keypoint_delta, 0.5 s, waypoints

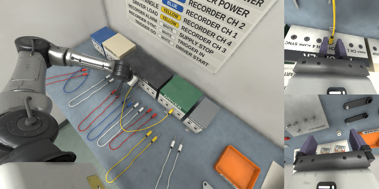R 437 555 -280, 0 100 0, -64 0 76, 94. L -49 611 408, 26 93 27, -71 0 70, 23. Base. Head 50 62. Camera 1512, 0 88 47, 100 0 0

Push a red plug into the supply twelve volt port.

L427423483482509480481509480 B500500500
